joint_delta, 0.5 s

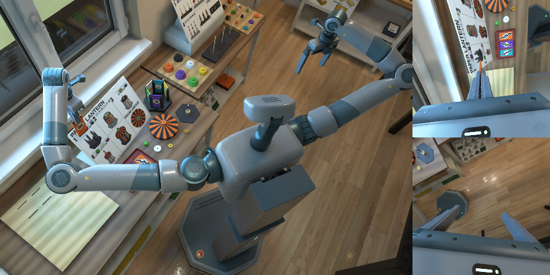R joints 13 112 12 119 -58 100 -148, 360 -482 476, 0 0 -100, 0 -100 0, 128. L joints 93 75 -68 94 -88 115 -38, 510 572 393, 0 1 -100, -85 -53 0, 3. Torso joints 734. Base. Camera -291 456 1490, 42 -28 -87, -41 -91 9

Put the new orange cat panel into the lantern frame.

R501499500500500501500500 L576381369545555423679497 B500500500
